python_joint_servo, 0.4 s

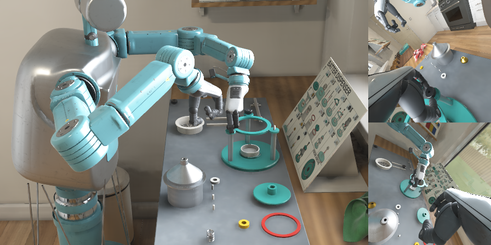R joints 121 79 -79 120 105 -76 5, 450 -291 273, 0 0 -100, 77 64 0, 13, tips 17 27 106, 17 67 108, 6 43 74. L joints 102 12 -86 74 109 -64 -38, 532 -58 129, 0 2 -100, 10 99 2, 15, tips 17 -25 107, 17 -67 108, 7 -44 64. Torso joints 200. Base. Camera 437 -1473 865, -3 89 -45, 100 2 -3
right.servo_j([2.119, 1.370, -1.373, 2.088, 1.839, -1.331, 0.091])
right.gripper.move(0.013)
right.move_thumb(0.017, 0.027, 0.106)
right.move_index(0.017, 0.067, 0.108)
right.move_middle(0.006, 0.043, 0.074)
left.servo_j([1.779, 0.204, -1.503, 1.292, 1.906, -1.109, -0.665])
left.gripper.move(0.015)
left.move_thumb(0.017, -0.025, 0.107)
left.move_index(0.017, -0.067, 0.108)
left.move_middle(0.007, -0.044, 0.064)
torso.move(0.200)
base.move(0.000, 0.000, 0.000)

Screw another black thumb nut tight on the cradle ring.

right.servo_j([2.120, 1.369, -1.372, 2.088, 1.839, -1.332, 0.092])
right.move_middle(0.006, 0.044, 0.074)
left.servo_j([1.983, 0.291, -1.771, 1.657, 1.448, -0.820, 0.486])
left.gripper.move(0.018)
left.move_index(0.017, -0.069, 0.108)
left.move_middle(0.007, -0.043, 0.070)
